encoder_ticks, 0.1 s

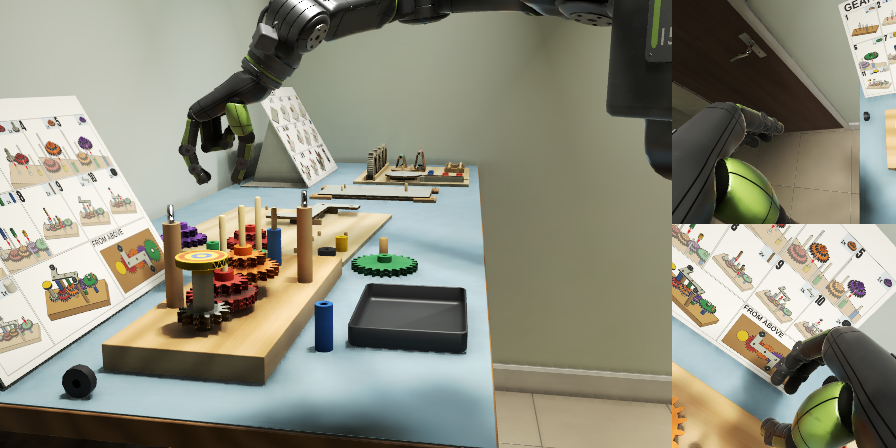R joints 104 77 -115 111 52 -64 75, 479 -423 986, 0 0 -100, 88 -48 0, 29, tips 15 24 124, 24 69 125, 7 69 125, -10 40 66, -22 39 60. L joints 108 6 -63 95 71 -116 81, 425 -45 1273, 0 0 -100, -100 0 0, 96, tips 15 12 123, 21 -106 124, 4 -106 125, -13 -107 122, -28 -104 102. Torso joints 472. Base. Camera 665 493 1108, -35 -91 -20, -93 36 0
3233,2927,736,3313,2641,1322,2897,29,15,24,124,24,69,125,7,69,125,-10,40,66,-22,39,60,3273,2113,1334,3132,2858,734,2965,96,15,12,123,21,-106,124,4,-106,125,-13,-107,122,-28,-104,102,472,0,0,2048

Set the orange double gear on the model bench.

3255,2881,724,3370,2639,1286,2948,30,15,24,124,24,69,125,7,69,125,-10,40,66,-21,39,60,3273,2113,1334,3132,2858,734,2965,96,15,12,123,21,-106,124,4,-106,125,-13,-107,122,-28,-104,102,472,0,0,2048
